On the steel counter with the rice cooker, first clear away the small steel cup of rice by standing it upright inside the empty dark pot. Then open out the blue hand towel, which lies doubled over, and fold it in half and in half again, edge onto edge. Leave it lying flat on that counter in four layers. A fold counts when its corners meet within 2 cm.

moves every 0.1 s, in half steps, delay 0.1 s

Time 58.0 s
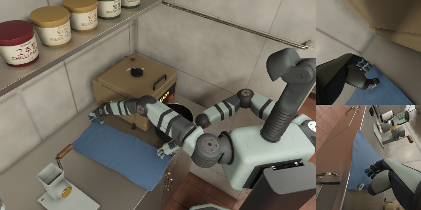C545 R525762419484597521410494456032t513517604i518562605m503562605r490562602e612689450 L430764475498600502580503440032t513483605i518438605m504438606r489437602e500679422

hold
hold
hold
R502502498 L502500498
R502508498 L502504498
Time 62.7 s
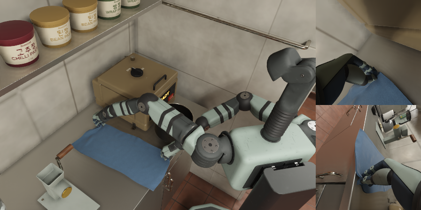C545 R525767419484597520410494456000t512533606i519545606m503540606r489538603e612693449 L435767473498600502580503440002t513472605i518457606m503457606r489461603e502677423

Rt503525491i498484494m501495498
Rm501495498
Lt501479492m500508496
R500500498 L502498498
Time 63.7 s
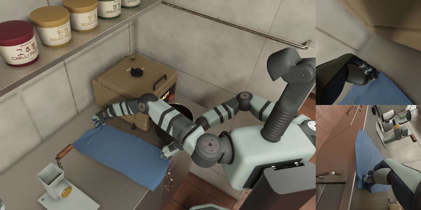C545 R525767419484596520410494456000t511537605i514542605m504540605r490538603e612693449 L434767473498600502580503440001t514471605i522458605m503457606r489462602e502677423

R502476498502496500500t502503498i503500499m499508500r499510501e500490502
R500478498504490503500t502486500i502514501m499520502r498521500e500490502
R496488499507484505500t501479499i501520500m500520500r500520500e502498502
R496496499511476507500m500515499r501513499
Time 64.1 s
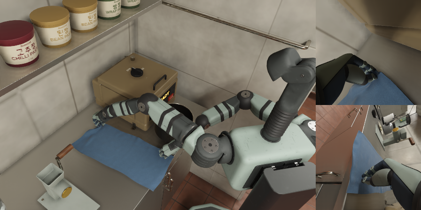C545 R524764419480596522414494450013t513528605i517552606m503556607r488555603e612691450 L434767473498600502580503440001t514471605i522458605m503457606r489462602e501677423

R494500499511472509500t500488499r501509499e500504500
R494500499511472509500m500503500e502516500
R496502499511474509500r500503500
R496500499509478507500
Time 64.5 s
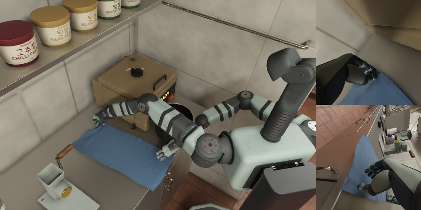C545 R522764419470592525426494433034t512516604i517563606m503563605r489563602e613693450 L434767473498600502580503440001t514471605i522458605m503457606r489462602e502677423

R498500498509484505500
R500502498504492503500
R502506498
hold
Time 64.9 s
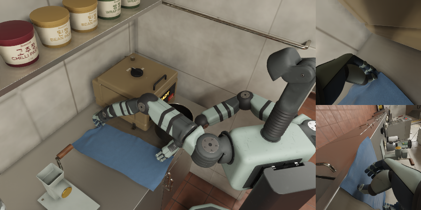C545 R521765419466590526432495427034t512516604i517563606m503563606r489563602e613692450 L434767473498600502580503440001t514471605i522458605m503457606r489462602e501677423

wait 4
R504498498
hold
hold
hold
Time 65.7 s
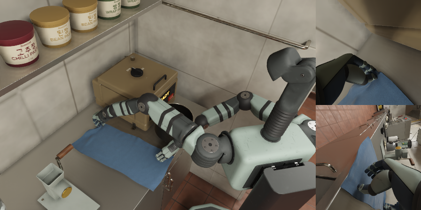C545 R522765419466590526431495427034t512516604i517563606m503563606r489563602e613693450 L434767473498600502580503440001t514471605i522458605m503457606r489462602e501677423

R504498500500498500500
R508500499498498500500
R512500501498498502500
R512502501
R512502501
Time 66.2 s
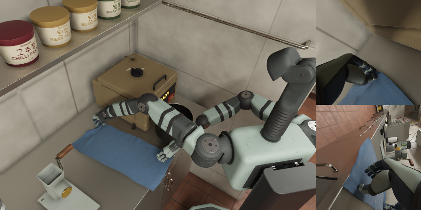C545 R523765419465590524432493427034t512516604i517563606m503563606r489563602e614693451 L434767473498600502580503440001t514471605i522458605m503457606r489462602e501677423

R512502501
R510502501
R506504499
R502506498
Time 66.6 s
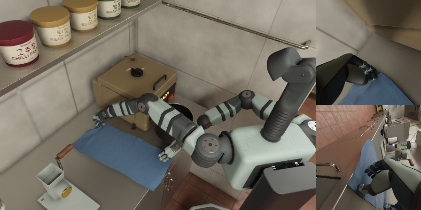C545 R525766420465590524433493427034t512516604i517563606m503563606r489563602e615693452 L434767473498600502580503440001t514471605i522458605m503457606r489462602e501677423

R502506498
R502506498
R502508500
R502508500
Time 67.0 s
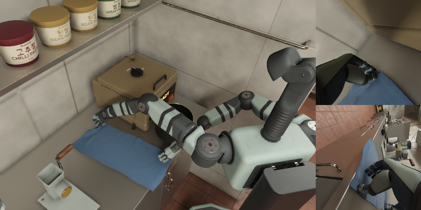C545 R524767420464590524433493427034t512516604i517563606m503563606r489563602e615694452 L434767473498600502580503440001t514471605i522458605m503457606r489462602e501677423

R502498498
R502498500
Rt502499501
hold
